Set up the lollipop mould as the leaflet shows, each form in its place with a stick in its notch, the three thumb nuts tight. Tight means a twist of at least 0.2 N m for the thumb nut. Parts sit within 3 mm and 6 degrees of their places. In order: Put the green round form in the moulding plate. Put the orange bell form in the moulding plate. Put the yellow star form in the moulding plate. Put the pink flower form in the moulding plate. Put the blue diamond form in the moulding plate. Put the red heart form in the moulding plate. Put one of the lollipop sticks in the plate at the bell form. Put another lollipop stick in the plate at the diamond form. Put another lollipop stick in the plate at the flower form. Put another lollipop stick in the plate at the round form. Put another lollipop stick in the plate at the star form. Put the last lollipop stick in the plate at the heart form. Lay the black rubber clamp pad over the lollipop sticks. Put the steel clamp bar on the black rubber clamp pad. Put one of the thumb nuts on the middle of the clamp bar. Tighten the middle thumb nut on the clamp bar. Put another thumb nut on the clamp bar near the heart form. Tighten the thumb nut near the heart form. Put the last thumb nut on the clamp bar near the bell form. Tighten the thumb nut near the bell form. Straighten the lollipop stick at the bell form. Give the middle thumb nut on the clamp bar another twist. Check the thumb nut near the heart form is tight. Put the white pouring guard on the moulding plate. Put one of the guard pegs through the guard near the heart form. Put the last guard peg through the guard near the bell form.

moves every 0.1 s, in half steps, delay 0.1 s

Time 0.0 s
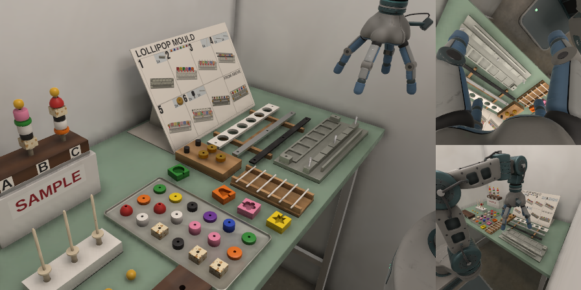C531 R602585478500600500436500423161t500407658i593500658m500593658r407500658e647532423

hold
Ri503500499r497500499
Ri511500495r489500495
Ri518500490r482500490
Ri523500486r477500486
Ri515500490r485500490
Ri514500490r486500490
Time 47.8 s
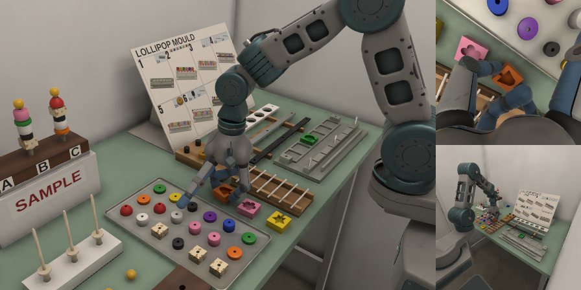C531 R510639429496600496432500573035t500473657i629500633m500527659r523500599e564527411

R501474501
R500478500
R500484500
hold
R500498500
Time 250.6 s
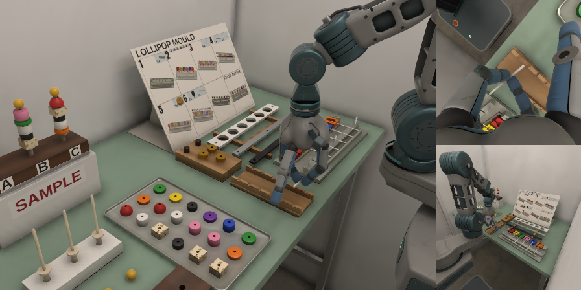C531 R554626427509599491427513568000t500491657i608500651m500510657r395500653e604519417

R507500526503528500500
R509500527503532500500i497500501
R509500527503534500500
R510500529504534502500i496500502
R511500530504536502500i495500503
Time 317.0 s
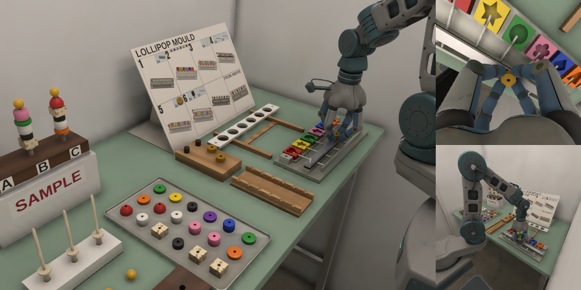C531 R591632487500600500585500552021t500481657i520500657m500520657r480500656e611520436

R503498500500580500500
R503500500500580500500
R503500500501576499500
R503500500501568499500
R501498501500560500500
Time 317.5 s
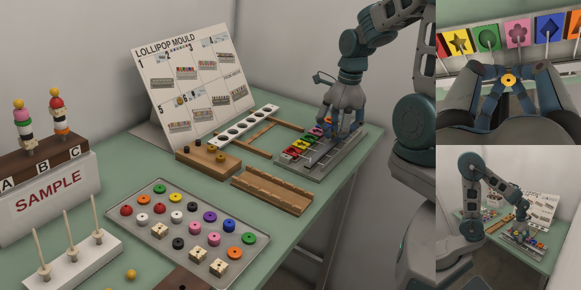C531 R591632487500600500599500485021t500481657i520500657m500520657r480500657e608520434

R501498501500546500500
R501500499499532499500
R501498499500516500500
hold
R501498499500500500500
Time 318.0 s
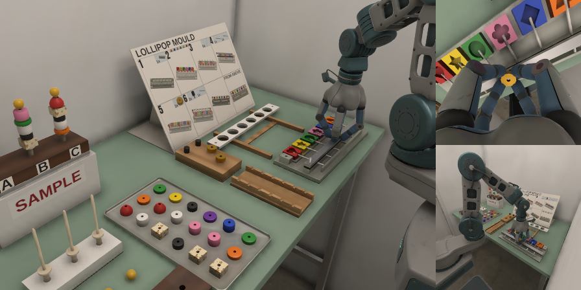C531 R591632487499600500592501460021t500481657i520500657m500520657r480500657e606520434

hold
Rt500508496i490500495m501489495r509500495
Rt500503499i497500499m500496499r503500499
Rt500499500i501500500m500501500r499500500
Rt500497500i503500500m500503500r497500500
R500500500t500495500i505500500m500505500r495500500
Rt500492499i507500500m500507500r492500500
Ri505500500m500504500r495500500
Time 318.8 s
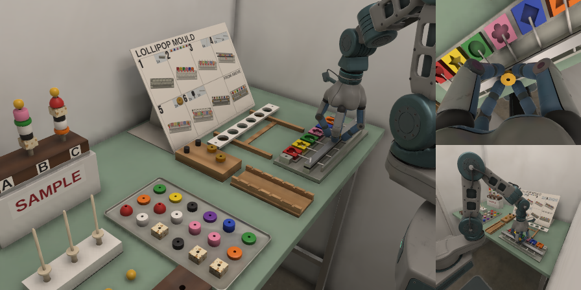C531 R591632487500600500592500460029t500476658i524500657m500524657r476500657e606520434

R500500500t500497500
hold
hold
R500500500500482500500m500501500
R500500500500460500500i500500501r500500501
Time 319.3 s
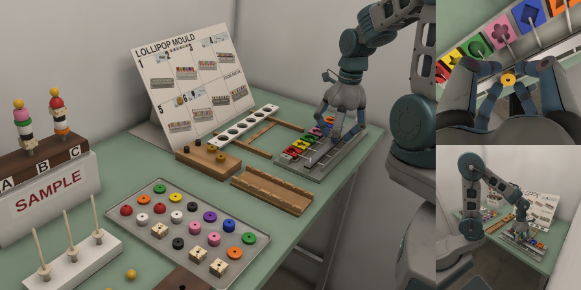C531 R591632487500600500594500465037t500472658i528500657m500527657r472500657e607520434

R500500500500444500500
R500500500500434500500e517498506
R500500500500422500500
R503500500500412500500
R500500500500400500500
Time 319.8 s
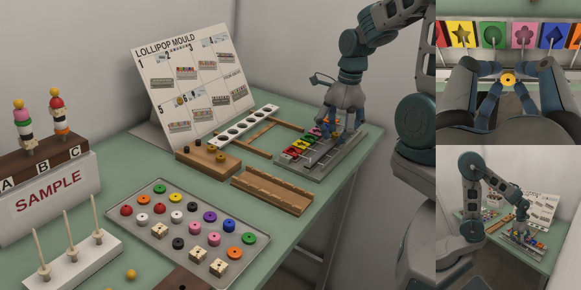C531 R591632487500600500596500529038t500472658i528500658m500528657r472500658e610520435

R499500499500394500500
R500500500500390500500
R500500500500390500500
R500498500500390500500
R500498500500390500500
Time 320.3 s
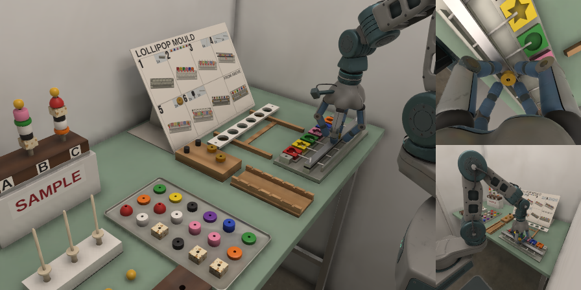C531 R591632487500600500526499597038t500472658i528500658m500528657r472500658e614520437

R500500500500390500500
R500502500499390499500
R500500500499390499500
R500500500499390501500
R500500500499392501500
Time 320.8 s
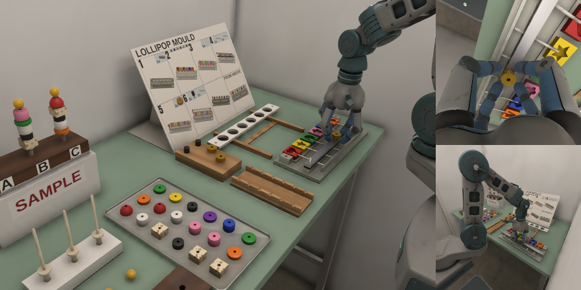C531 R591632487500600500438500579038t500472658i528500658m500528657r472500658e618520439

R500500500500392500500
R500500500500390500500
R500500500500390500500
R500500500500390500500
R500500500500390500500
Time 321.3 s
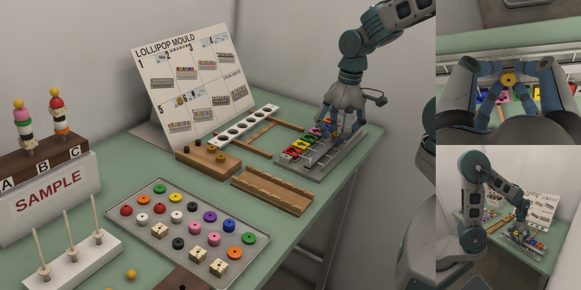C531 R591632487500600500401500489038t500472658i528500658m500528657r472500658e622521441

R500498500500390500500
R500498500500390500500
R500500500500392500500
R500500500500396500500
R500500500500408500500
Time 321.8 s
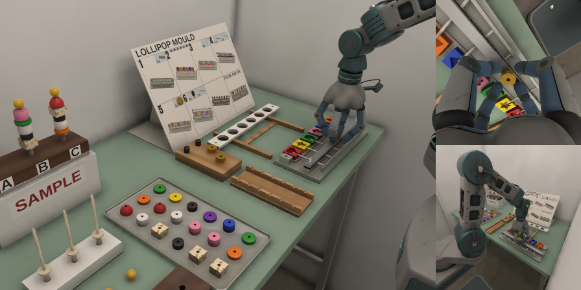C531 R591632487500600500457500410038t500472658i528500658m500528657r472500658e624521442

R500500500501424501500
R500500500500446500500
R500500500500466500500
R500500500500484500500
hold
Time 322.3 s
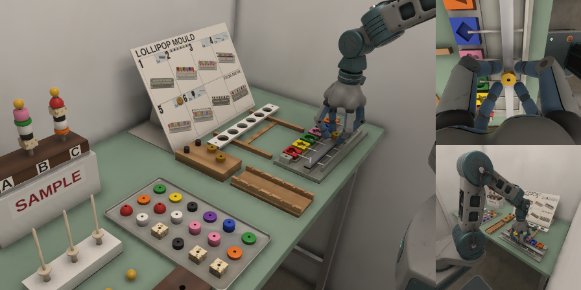C531 R591632487500600500510500401038t500472658i528500658m500528657r472500658e626522443

hold
R500500500500500500500
hold
Rt500505500i494500500m500495500r506500500
hold
Rt500505500i494500500r506500500
Rt500505500i494500500m500495500r506500500
Rt500505500i494500500m500495500r506500500
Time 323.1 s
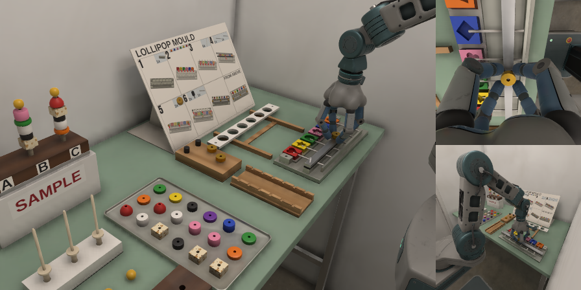C531 R591632487500600500511500401029t500477658i523500658m500524657r477500658e626522443

Rt500505500i494500500m500495500r501500500
Rt500501500i497500499m500499500r503500499
Rt500504498i492500496m500494497r509500496
Rt500508496i487500493m500489494r515500493
Rr514500494
Rr513500494
hold
Ri487500493
Rt500507496r514500493
Rm500489495
R500498500500504500500t500508496i486500493
R500498500500518500500r514500493
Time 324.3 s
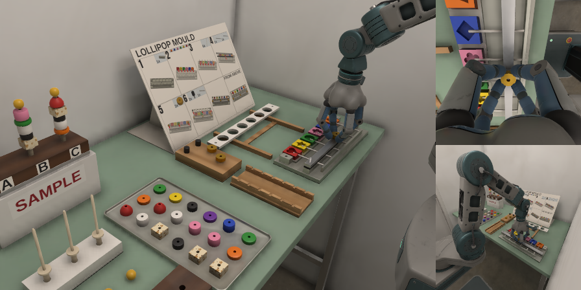C531 R591632487500600500511500401020t500481657i519500658m500520657r480500658e626522443

R500498500500536500500i485500493m500488495r515500493
R500498500500554500500e503500500
R500498500500566500500t500509496i484500492m500487494r516500492
R500498500500574500500i483500492m500486493r517500492
R500500500500578500500
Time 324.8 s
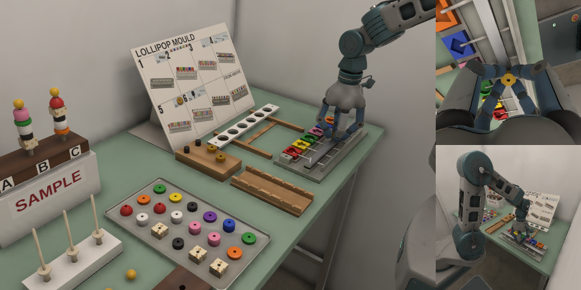C531 R591632487500600500467500406020t500481657i519500658m500520657r480500658e626522443

R500500500500580500500
R500498500500580500500
R500498500500580500500
R500500500500580500500
R500500500500582500500
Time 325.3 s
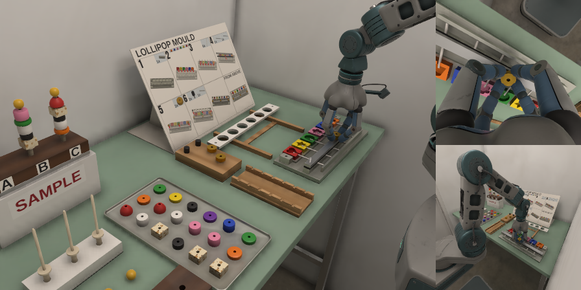C531 R591632487500600500416500446020t500481657i519500658m500520657r480500658e624521442

R500498500500582500500
R500498500500580500500
R500498500500580500500
R500498500500580500500
R501500501500580500500
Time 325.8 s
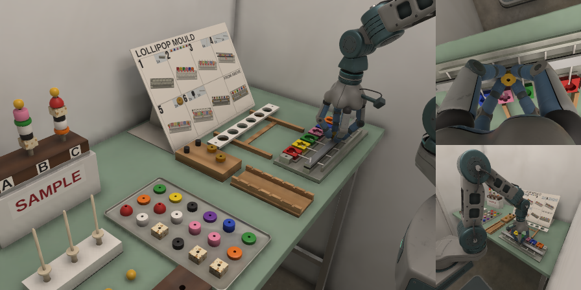C531 R591632487500600500403500526020t500481657i519500658m500520657r480500658e621520440

R501500501500580500500
R501500501500580500500
R501500501499582499500
R501500501499582499500
R501500501500580500500
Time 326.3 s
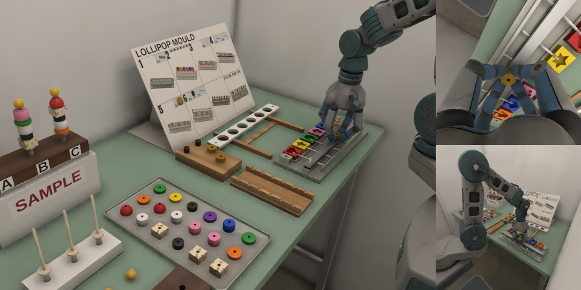C531 R591632487500600500441500581020t500481657i519500658m500520657r481500658e618520439

R501500501500580500500
R501500501500582500500e494500497
R501500501501582499500
R503498500501580499500
R501498501500580500500
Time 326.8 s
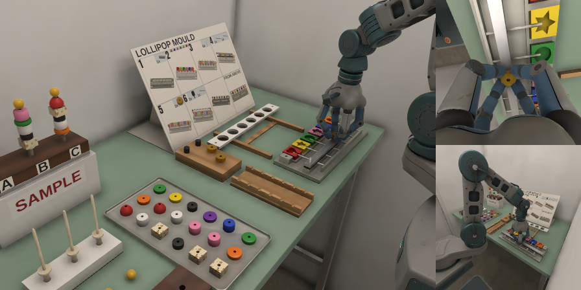C531 R591632487500600500519500598020t500481657i519500658m500520657r481500658e615520437

R501498501500580500500
R501498501500580500500
R503498500500580500500
R503498500500580500500
R500498500500580500500
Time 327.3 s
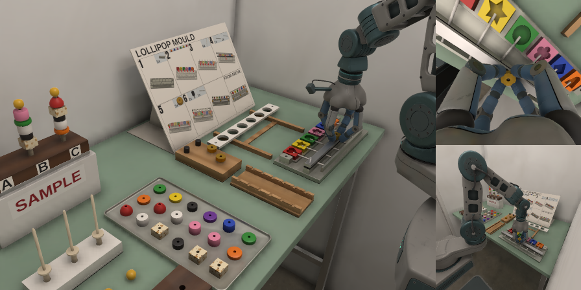C531 R591632487500600500576500565020t500481657i519500658m500520657r481500658e612520436

R500498500501580499500
R500498500501580499500
R500498500500578500500
R503500500500570500500
R503500500500560500500
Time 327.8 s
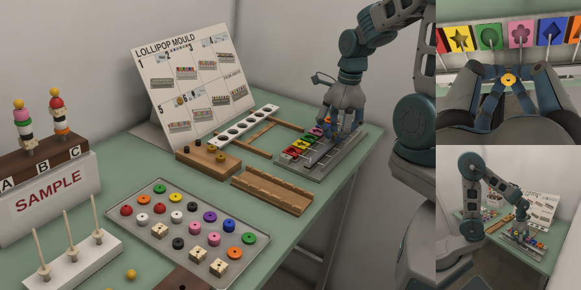C531 R591632487500600500600500492020t500481657i522500659m500520657r477500660e608520434

R501500499500552500500
R500500500500548500500
R503500500500538500500
R503500503500526500500
Ri474500488r527500488
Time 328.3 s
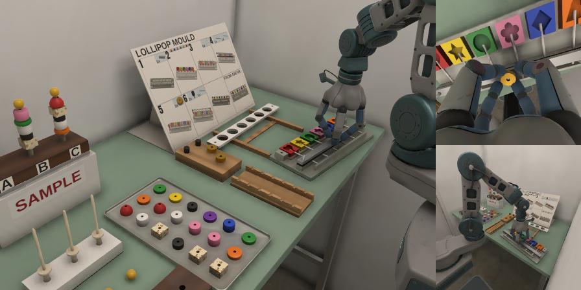C531 R590632487499600500595501468020t500481657i527500661m500520657r471500661e607520434

hold
R504500502
R504500502501514499500
R504500502501510499500
R504500502500506500500
R504500502500502500500
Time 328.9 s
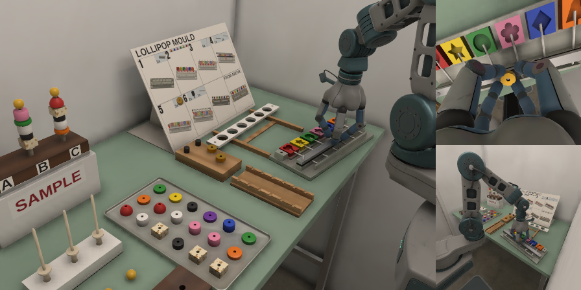C531 R591632487499600500595500469020t500480657i527500661m500519657r472500661e607520434

hold
hold
R503498500500502500500t500508497i481500492m500491496r519500492
R503498500499500499500t500503499i493500498m500497499r507500498
R501494501499498499500t500499500i501500500m500501500r498500500
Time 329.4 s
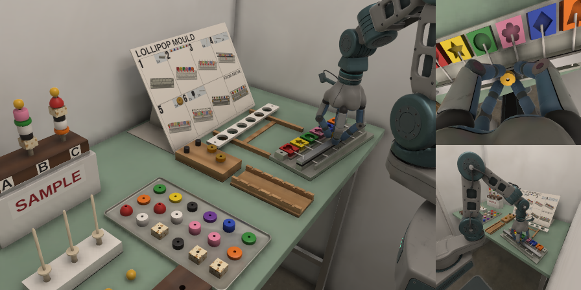C531 R591632487500600500596500472021t500480658i526500661m500519657r474500661e607520434

R501490501500498500500t500497500i504500500m500503500r496500500
Rt500495500i506500500m500505500r493500500
Rt500493499i506500498m500508500r494500498
Rt500494499i501500497m500506500r499500497
Rt500497500i498500498r502500498
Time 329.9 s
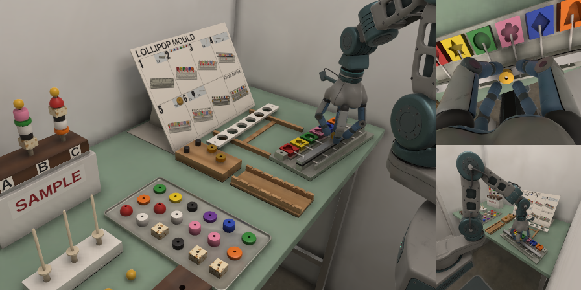C531 R591630487500600500596500472034t500473657i532500660m500526657r468500660e607520433

hold
R499500499500496500500t500501500i498500499r502500499
R499500499500492500500r502500499e507500502
R500500500500488500500t500501500i499500499
R500500500500484500500
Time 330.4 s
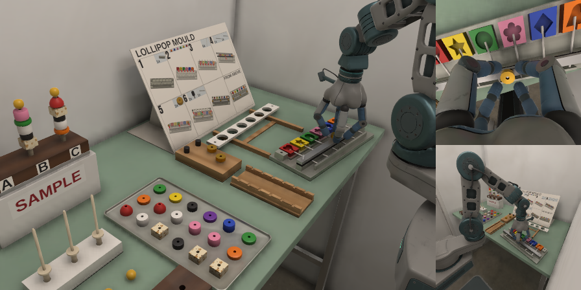C531 R591631487500600500597500478037t500472657i529500657m500528657r471500658e608520434

R499502499500478500500
R499502499500472500500
R499502499500470500500
R499502499500472500500
R499502499500476500500
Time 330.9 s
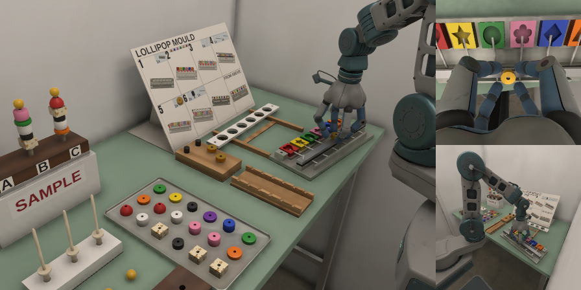C531 R590631487500600500600500502037t500472658i528500657m500528657r472500657e609520434

R500500500500480500500
R500500500500486500500
R500500500500492500500
hold
hold
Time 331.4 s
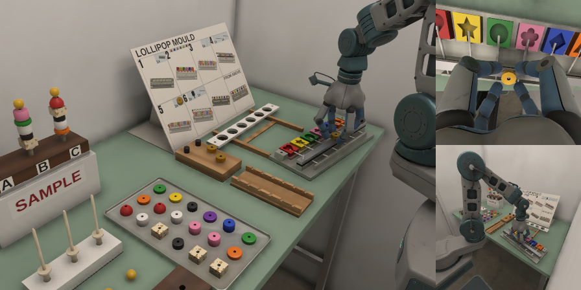C531 R590631487500600500599500513037t500472658i528500657m500528657r472500657e609520434

R499500499t500505500i495500500m500496500r505500500
hold
Rt500505500r505500500
Rt500505500i495500500m500496500r505500500
Rt500505500i495500500m500496500r505500500
Rt500505500i498500500r505500500
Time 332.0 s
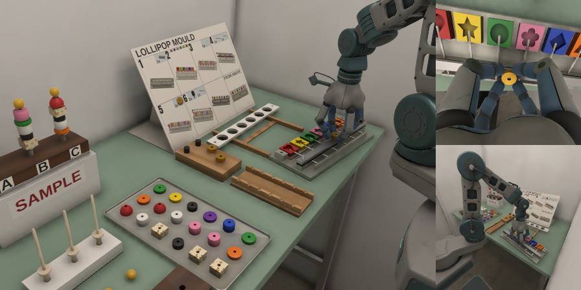C531 R590631487500600500599500513027t500478658i523500657m500524657r477500657e609520434

R500500500t500500499i501500500m500501500r502500500
Rt500504497i493500497m500494497r506500497
Rt500508496i487500494m500489495r511500494
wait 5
R501498501
hold
hold
R501498501500502500500t500508496i486500494m500488494r512500494
R503500503500504500500t500509496i485500493m501486494r513500494
R504500502500506500500t500510495i484500492m501485493r514500493
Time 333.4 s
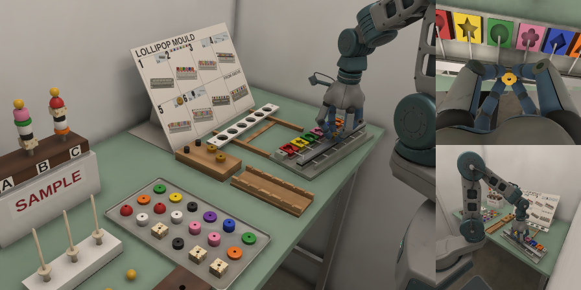C531 R590631487500600500599500512022t500481657i521500657m500522657r480500657e609520434

R503498500500506500500i485500493
hold
R503498500500502500500
hold
hold
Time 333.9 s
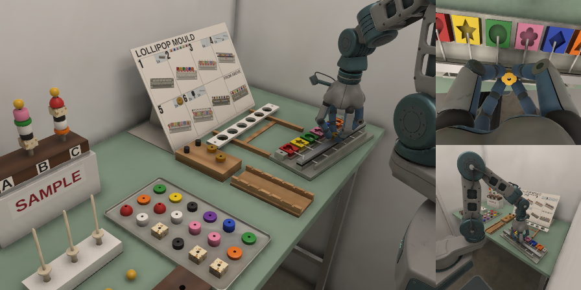C531 R590631487500600500600500509022t500481657i521500657m500521657r480500657e609520434

R503498500500506500500
R504498502500510500500
R503498503500512500500
R501500501500512500500
hold
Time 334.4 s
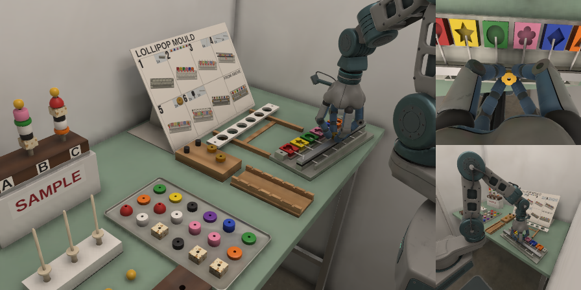C531 R590631487500600500600500501022t500481657i521500657m500521657r480500657e609520434

hold
R503498500501508499500
R503498500501514499500
R503498500500518500500
R503498500500518500500
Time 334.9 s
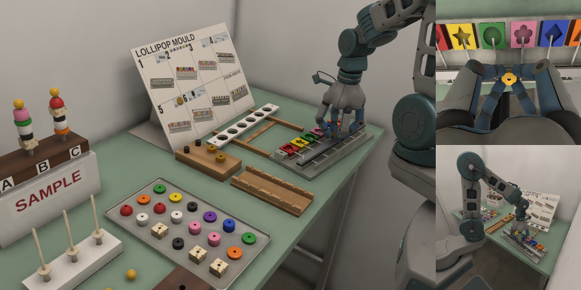C531 R590631487500600500600500492022t500481657i521500657m500521657r480500657e608520434

R503498500500516500500
R503498500500514500500
hold
hold
R503498500499510499500
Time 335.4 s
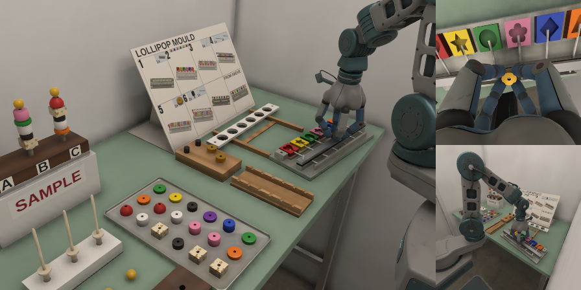C531 R590631487500600500599500483022t500481657i521500657m500521657r480500657e608520434

R503498500499520499500
R503498500500526500500
R503498500500528500500
R503498500500528500500
R503498500500528500500
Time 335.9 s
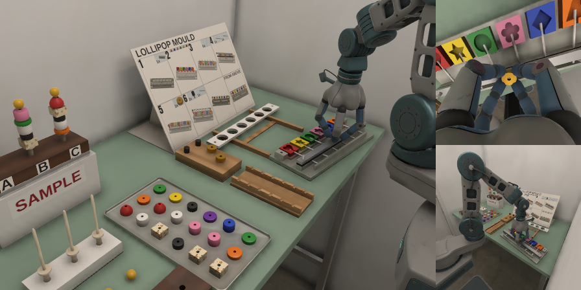C531 R590631487500600500593500463022t500481657i521500657m500521657r480500657e607520434

R503498500500528500500
R503498500500528500500t500509496m501486494
R503498500500526500500
R501498499500524500500
R501498499500520500500m501486493
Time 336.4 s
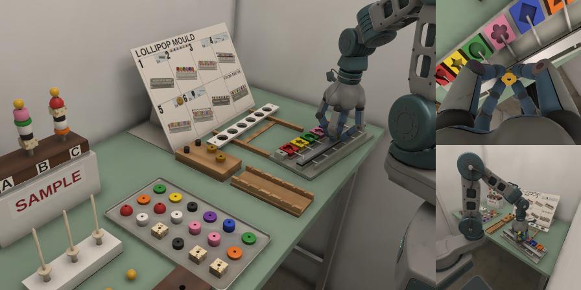C531 R590631487499600500581500442022t500481657i521500657m500521657r480500657e606520433

R501498499499516499500
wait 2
Ri484500492m501486493
Rm501486493
Rt500507497i488500495m501489495r511500495
Rt500502499i496500498m500496498r504500498
Rt500499500i501500500m500501500r499500500
Rt500497500i503500500m500503500r497500500
Rt500495500i505500500m500505500r495500500
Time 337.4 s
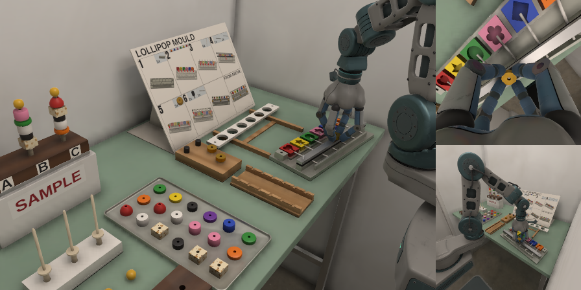C531 R590631487500600500577500436024t500479657i522500658m500522657r479500657e605520433

Rt500493500i506500500m500507500r493500500
Ri504500500m500504500
Rt500497500r497500500
R500500500
hold
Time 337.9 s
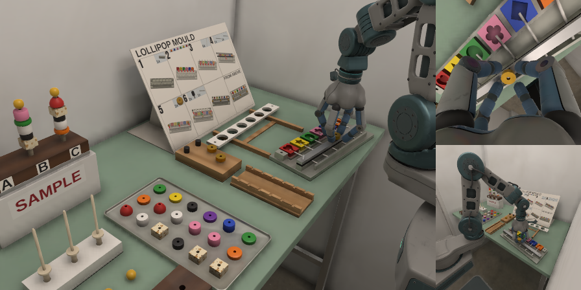C531 R590631487500600499577500436038t500472657i528500658m500528657r472500657e605520433

hold
R500500500500482500500
R500500500500462500500
R500500500501446501500
R500500500501434501500
R500500500500420500500e518498508
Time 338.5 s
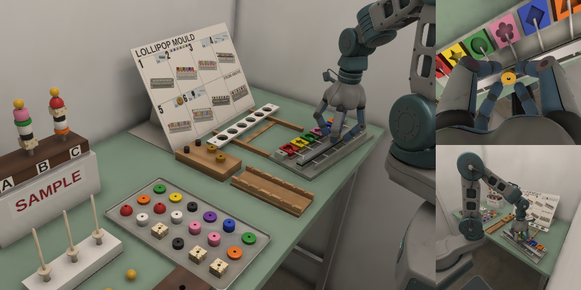C531 R590631487500600500593500462038t500472657i528500658m500528657r472500657e606520433

R500500500500410500500
R501500501500400500500
R500500500500394500500
R500500500500392500500
R500500500500390500500
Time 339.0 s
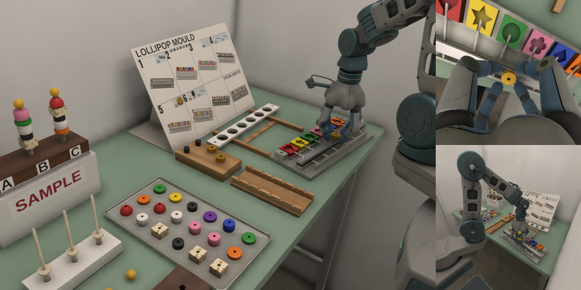C531 R590631487500600500582500558038t500472657i528500658m500528657r472500657e611520435

R500500500500390500500
R500500500500390500500
R500500500500390500500
R500500500500390500500
R500500500499390499500
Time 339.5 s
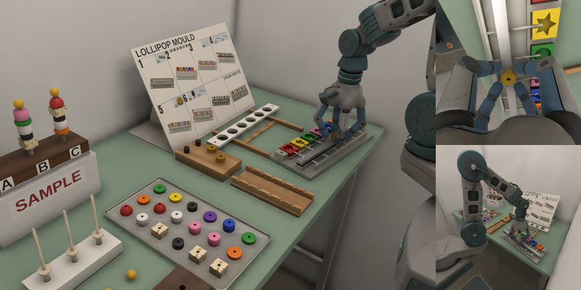C531 R590631487500600501493499600038t500472657i528500658m500528657r472500657e616520437

R500498500499390499500
R500500500499390501500
R500500500499390501500e524502511
R501500501500392500500
R500500500500392500500
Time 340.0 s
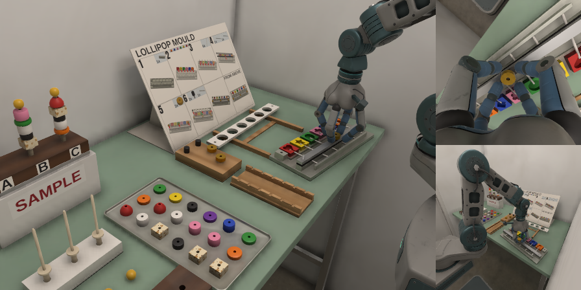C531 R590631487500600500416500554038t500472657i528500658m500528657r472500657e620520439

R500500500500390500500
R500500500500390500500
R500500500500390500500
R500500500500390500500
R500498500500392500500
